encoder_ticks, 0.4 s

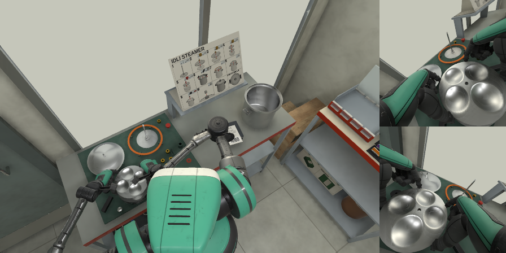R joints 93 26 -92 131 44 -90 114, 382 56 112, 3 26 -97, 100 -8 1, 63, tips 12 -7 123, 14 99 125, 6 43 74, -10 40 66, -21 39 60. L joints 72 85 -69 132 82 -47 28, 416 185 113, -10 -24 -96, -90 43 -2, 62, tips 12 6 124, 14 -99 125, 6 -44 75, -10 -40 66, -21 -39 60. Torso joints 230. Base. Camera -116 91 1252, 46 -28 -84, -52 -86 0
3107,2349,998,3536,2545,1024,3350,63,12,-7,123,14,99,125,6,43,74,-10,40,66,-21,39,60,2867,3016,1258,3555,2981,1513,2367,62,12,6,124,14,-99,125,6,-44,75,-10,-40,66,-21,-39,60,230,0,0,2048

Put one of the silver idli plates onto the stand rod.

3161,2451,1085,3501,2656,1052,3239,48,21,0,126,17,96,127,6,43,75,-10,40,66,-21,39,60,2999,2813,1262,3412,3021,1378,2383,60,16,4,125,15,-98,126,6,-44,75,-10,-40,65,-21,-39,59,229,0,0,2048
